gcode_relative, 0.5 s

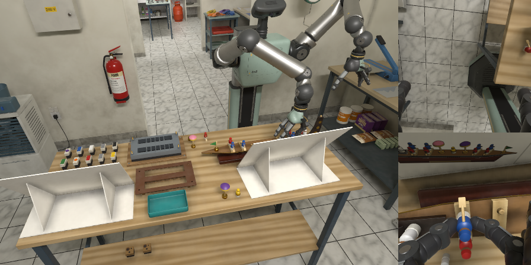R 547 0 102, 1 -4 -100, -3 -100 4, 11, tips 0 -16 144, 23 84 143, 0 13 146, -23 79 145. L 418 344 266, 0 0 -100, 0 -100 0, 126, tips 0 76 145, 23 -102 129, 0 -74 147, -23 -102 129. Base. Camera 1442 -634 850, -80 15 -58, 20 98 -3

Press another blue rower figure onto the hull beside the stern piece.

T1 G91 G1 X-0.3 Y0.8 Z-4.2 A0.0 B0.0 C0.0 S0.0
T1 M100 (thumb) 0.0 5.3 -3.2
T1 M100 (middle) 0.0 -7.1 -7.1
